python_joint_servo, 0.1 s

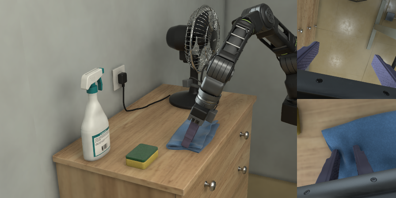R joints 11 40 1 71 -46 66 -88, 616 -434 21, 4 -37 -93, -100 -10 0, 29. L joints -45 39 -24 72 -3 79 25, 534 -6 141, 0 0 -100, 0 100 0, 110. Torso joints 580. Camera 1678 6 584, -83 -45 -34, -47 88 -3
right.servo_j([0.191, 0.697, 0.018, 1.233, -0.805, 1.152, -1.533])
right.gripper.move(0.029)
left.servo_j([-0.781, 0.689, -0.422, 1.264, -0.055, 1.383, 0.442])
left.gripper.move(0.110)
torso.move(0.580)

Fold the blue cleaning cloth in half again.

right.servo_j([0.195, 0.682, 0.016, 1.262, -0.807, 1.141, -1.527])
right.gripper.move(0.023)
left.servo_j([-0.781, 0.690, -0.422, 1.263, -0.055, 1.384, 0.442])
